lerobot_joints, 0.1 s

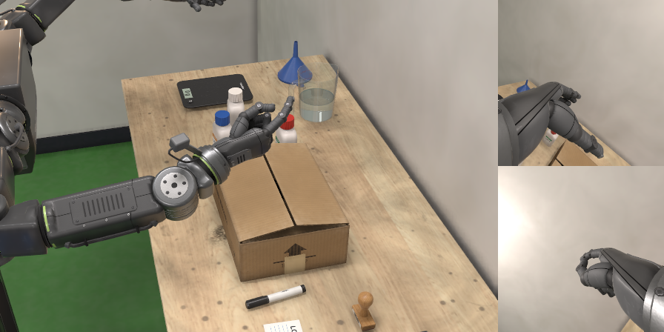R joints 30 98 -24 94 -142 -27 -9, 523 -442 544, 39 83 41, 91 -42 -2, 0, tips 27 65 79, 24 92 102, 4 34 53, -8 31 50, -18 31 46. L joints 117 40 -84 121 -130 81 -23, 538 51 512, 65 -67 -35, -70 -71 4, 81, tips 13 10 103, 18 -89 104, 3 -89 105, -11 -90 102, -24 -88 86. Torso joints 830. Camera 292 -1378 1117, 18 79 -59, 97 -23 -1
{"right_j1.pos": 30.3, "right_j2.pos": 98.2, "right_j3.pos": -24.2, "right_j4.pos": 94.2, "right_j5.pos": -142.5, "right_j6.pos": -27.3, "right_j7.pos": -8.8, "right_grip.pos": 0, "right_thumb_x.pos": 27.5, "right_thumb_y.pos": 65.1, "right_thumb_z.pos": 79.2, "right_index_x.pos": 24.3, "right_index_y.pos": 92.1, "right_index_z.pos": 101.6, "right_middle_x.pos": 4.2, "right_middle_y.pos": 33.8, "right_middle_z.pos": 53.4, "right_ring_x.pos": -7.9, "right_ring_y.pos": 31.4, "right_ring_z.pos": 49.7, "right_little_x.pos": -18.4, "right_little_y.pos": 31.4, "right_little_z.pos": 45.9, "left_j1.pos": 116.9, "left_j2.pos": 40.2, "left_j3.pos": -83.7, "left_j4.pos": 120.6, "left_j5.pos": -130.2, "left_j6.pos": 80.9, "left_j7.pos": -23.2, "left_grip.pos": 100, "left_thumb_x.pos": 12.6, "left_thumb_y.pos": 10.3, "left_thumb_z.pos": 103.3, "left_index_x.pos": 17.8, "left_index_y.pos": -89.0, "left_index_z.pos": 104.3, "left_middle_x.pos": 3.3, "left_middle_y.pos": -89.5, "left_middle_z.pos": 105.3, "left_ring_x.pos": -10.6, "left_ring_y.pos": -90.1, "left_ring_z.pos": 102.1, "left_little_x.pos": -23.6, "left_little_y.pos": -87.9, "left_little_z.pos": 85.7, "t1.pos": 830.1}

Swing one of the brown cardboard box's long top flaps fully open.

{"right_j1.pos": 34.4, "right_j2.pos": 82.6, "right_j3.pos": -37.0, "right_j4.pos": 78.0, "right_j5.pos": -152.9, "right_j6.pos": -50.2, "right_j7.pos": -19.1, "right_grip.pos": 0, "right_thumb_x.pos": 27.5, "right_thumb_y.pos": 65.3, "right_thumb_z.pos": 79.8, "right_index_x.pos": 24.2, "right_index_y.pos": 92.8, "right_index_z.pos": 101.4, "right_middle_x.pos": 4.2, "right_middle_y.pos": 33.8, "right_middle_z.pos": 53.3, "right_ring_x.pos": -8.0, "right_ring_y.pos": 31.4, "right_ring_z.pos": 49.7, "right_little_x.pos": -18.0, "right_little_y.pos": 31.7, "right_little_z.pos": 46.0, "left_j1.pos": 116.8, "left_j2.pos": 40.3, "left_j3.pos": -83.7, "left_j4.pos": 120.6, "left_j5.pos": -130.3, "left_j6.pos": 80.9, "left_j7.pos": -23.2, "left_grip.pos": 100, "left_thumb_x.pos": 12.6, "left_thumb_y.pos": 10.3, "left_thumb_z.pos": 103.3, "left_index_x.pos": 17.8, "left_index_y.pos": -89.0, "left_index_z.pos": 104.3, "left_middle_x.pos": 3.3, "left_middle_y.pos": -89.5, "left_middle_z.pos": 105.3, "left_ring_x.pos": -10.6, "left_ring_y.pos": -90.1, "left_ring_z.pos": 102.1, "left_little_x.pos": -23.6, "left_little_y.pos": -87.9, "left_little_z.pos": 85.7, "t1.pos": 831.0}
